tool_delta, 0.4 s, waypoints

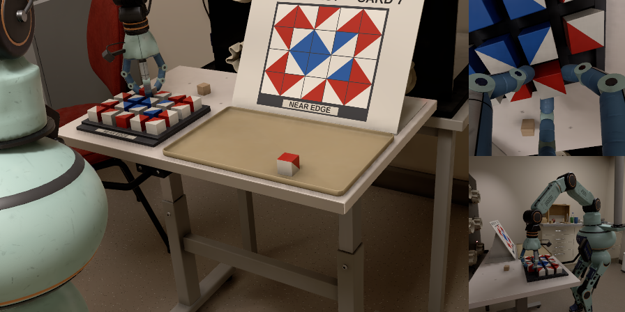R -269 542 1484, 1 100 3, -19 -3 98, 35, tips 0 -24 146, 23 13 146, -22 13 146. Base. Camera 1312, -4 45 89, 100 9 0

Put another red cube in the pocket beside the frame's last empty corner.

R500500508500500500486t500505498i495497498m505496498 B500500500
